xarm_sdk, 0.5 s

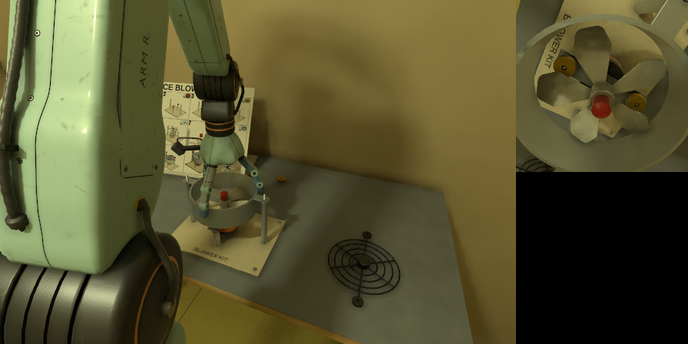R 361 99 131, -2 0 -100, 100 0 -2, 142, tips 0 -85 144, 73 42 145, -73 41 145. Base. Camera -113 -190 526, 78 34 -53, 39 -92 0
arm.set_servo_cartesian([361.3, 99.1, 130.5, -178.9, -0.1, 89.7])
arm.set_gripper_position(850)
arm.move_thumb(0.0, -84.5, 144.3)
arm.move_index(73.3, 41.7, 144.6)
arm.move_middle(-72.7, 41.5, 145.0)
base.move(0.0, 0.0, 0.0)

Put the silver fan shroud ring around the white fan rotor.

arm.set_servo_cartesian([361.6, 99.2, 126.5, -179.0, -0.1, 89.7])
arm.set_gripper_position(823)
arm.move_thumb(1.0, -73.3, 147.8)
arm.move_index(60.1, 32.5, 149.7)
arm.move_middle(-61.4, 34.4, 149.4)
base.move(0.1, 0.0, 0.0)
